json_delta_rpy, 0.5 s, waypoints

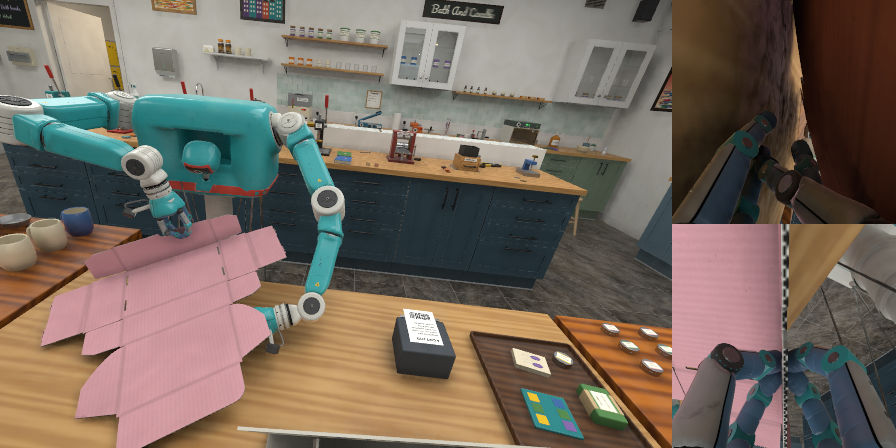R 330 25 975, -13 28 -95, -93 31 22, 2, tips 0 -8 119, 8 0 119, 0 8 119, -9 0 119. L 547 206 838, 33 -92 -21, 72 10 69, 0, tips 0 -21 113, 17 0 130, 0 -26 132, -18 0 131. Base. Camera 1075 429 1387, -91 2 -41, -2 100 9

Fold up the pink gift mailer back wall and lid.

{"right": {"position": {"x": -5.5, "y": 5.2, "z": -36.8}, "rotation": {"roll": -4.9, "pitch": -2.2, "yaw": 0.0}, "grip": 0.00, "thumb": {"thumb_x": -1.0, "thumb_y": 7.0, "thumb_z": -4.0}, "index": {"index_x": -18.0, "index_y": 4.0, "index_z": -11.9}, "middle": {"middle_x": -3.0, "middle_y": -19.0, "middle_z": -14.1}, "ring": {"ring_x": 24.0, "ring_y": 3.0, "ring_z": -20.1}}, "left": {"position": {"x": -1.0, "y": 0.5, "z": 10.3}, "rotation": {"roll": -2.7, "pitch": -0.9, "yaw": -1.2}, "thumb": {"thumb_x": 0.0, "thumb_y": -4.4, "thumb_z": -3.8}, "index": {"index_x": -0.4, "index_y": 0.0, "index_z": -0.3}, "middle": {"middle_x": 0.0, "middle_y": 4.9, "middle_z": -0.8}, "ring": {"ring_x": 0.6, "ring_y": 0.0, "ring_z": 0.1}}, "base": {"forward": -0.1, "left": 0.0, "turn_left": 0.0}}
